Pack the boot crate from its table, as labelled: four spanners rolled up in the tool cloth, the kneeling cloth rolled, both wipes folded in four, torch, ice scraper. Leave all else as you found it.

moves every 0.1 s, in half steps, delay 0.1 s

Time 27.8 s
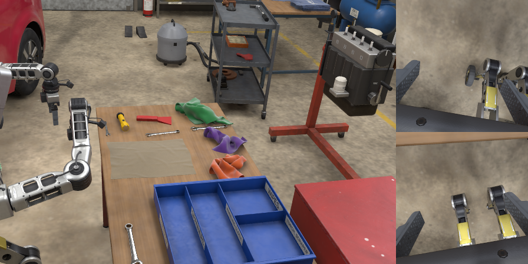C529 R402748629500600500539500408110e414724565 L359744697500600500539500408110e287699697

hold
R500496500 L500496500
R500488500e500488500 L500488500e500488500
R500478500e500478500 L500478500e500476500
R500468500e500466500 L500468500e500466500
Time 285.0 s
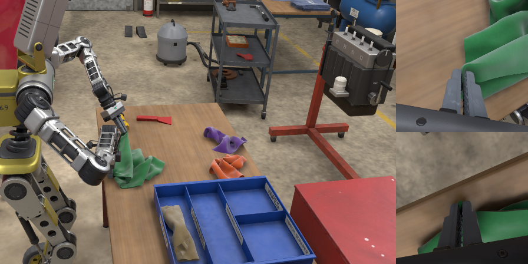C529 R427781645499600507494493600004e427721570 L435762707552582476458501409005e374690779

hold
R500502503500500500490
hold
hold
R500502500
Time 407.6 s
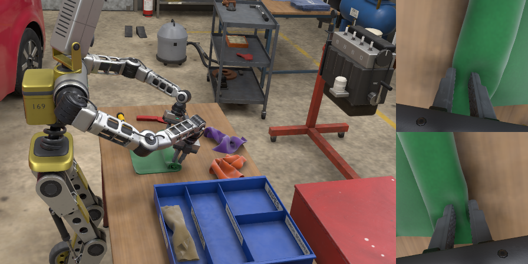C529 R495779676465594506592533521019e465723620 L483779726472594480408468479019e435705760

R489508495 L487510498500500500500
R488508493498500499494 L485508497500500500494
R489508495497500500494 L488508499502500501494
L493504500
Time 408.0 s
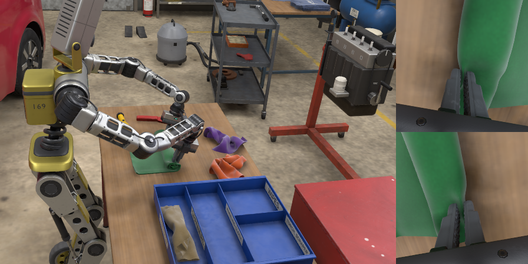C529 R493778676466594507592532521008e465725618 L481779725472594479408468479007e433705762

R494512495499500502500
L497506500500500500500
hold
hold
R511510495499500494500 L509500504501500496500
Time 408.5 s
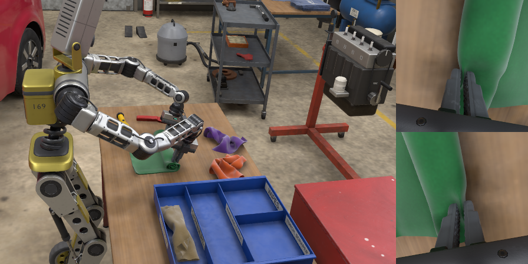C529 R493778676466594507592532521008e464725618 L481779725472594480408468479007e433705763

R525508496500500490500 L523496509502500491500
R532508496501502488500 L532496511503500490500
R536508502503502490500 L536500509503500490500
R538506503503500490500 L536500509503498490500
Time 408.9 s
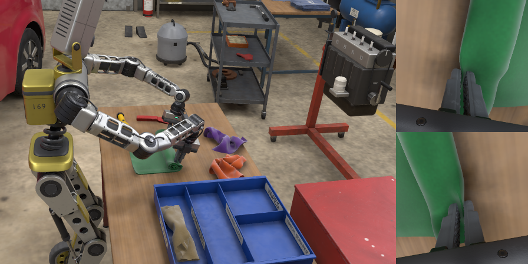C529 R496778676470595508594528521008e465724618 L485778726477595480406473479006e433705762

R536506504501500488500 L535502510503498490500e509492492
R535508506501500488500 L533502509503500490500
R538508506501500488500 L533502509503500490500
R538508506501500488500 L533502509504500491500
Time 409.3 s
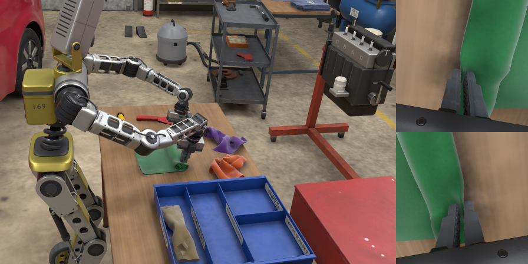C529 R503778677476597509595521522008e466722620 L492778727484597482405480478006e435704760

R535508503501500488500 L531502508503500492500
R524508501 L521502505502500494500
L509502504
hold
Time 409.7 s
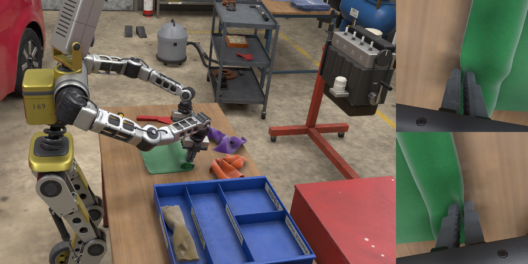C529 R509778678482598510596516522008e467719624 L498778729489598483404486478006e437704758

hold
R501502498501502486500 L500494500503500490500
R500494500503502475500e499522444 L497486500505500479500
R497488500506500472500 L497480498506500475500
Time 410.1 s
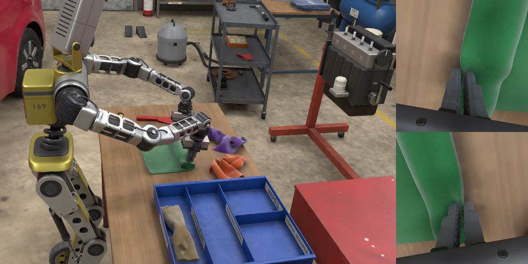C529 R509778678485598511597513522008e467720622 L498778729492598484403489478006e436703759

R494482501507500473500 L495480496506500475500
R490484500507500473500 L492482497507500478500
R488486499506500475500 L486486495505500479500
R484488498505500479500 L484488495505502479500
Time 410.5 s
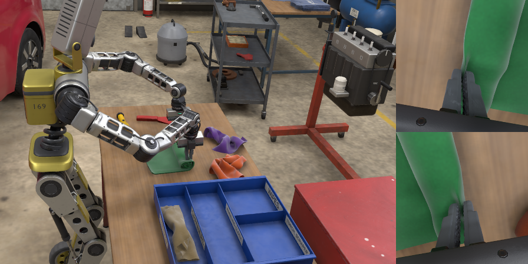C529 R508774679504599515597492522007e466724611 L497774729510599488403507477005e430700768

R482488497505500479500 L482490497504500478500e471486529
R484490495505500479500 L484490498504500478500
R485492497505500479500 L484488495504500481500
R484494495504500481500 L482492494506500482500
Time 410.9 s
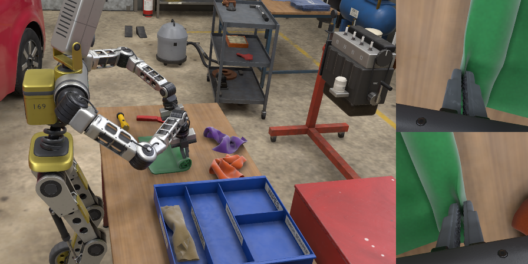C529 R505772678520596518595476521007e464727603 L493771728526596492405524478005e424697774

R481496496503500482500 L481496496505500484500
R479498495503500482500 L481500496505500484500
R478500496505500484500 L481498496505500484500
R479500495505500484500 L479498495505500484500
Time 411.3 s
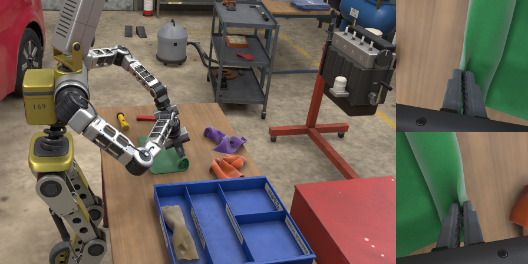C529 R501771677533592521591463520007e461729597 L489770727538592495409536479005e419698778

R481498496505500484500 L479498495502500484500
R481500496503500482500 L479500495502500484500
R481500496503500485500 L481498496505500484500
R481502496502500487500 L481502496505500486500
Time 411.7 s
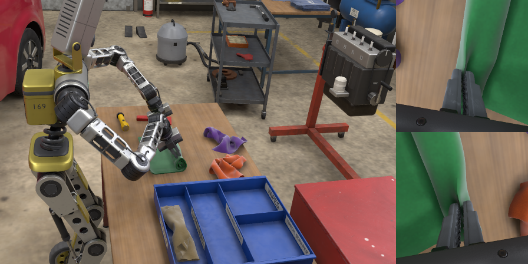C529 R496770676544586523585451519006e458732593 L485769726549587497414548480005e414699781

R481506496502500487500 L481504496504500488500
R481508496504500488500 L481506496503500490500
R481508496504498488500 L481508496501500488500
R482508497504500488500 L481510496502500487500
